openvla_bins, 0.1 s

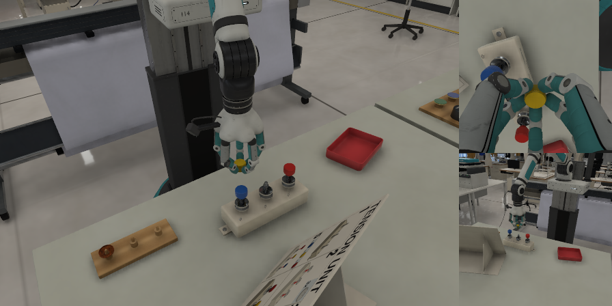R 24 24 782, 5 79 61, 61 -51 61, 22, tips 0 -19 146, 18 -6 146, 11 15 146, -11 15 146, -19 -6 146. Camera 628, -5 -79 -61

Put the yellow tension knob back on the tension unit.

140 132 124 127 107 111 12 128 128 128 128 128 128 128 128 128 128 128 128 128 128 128
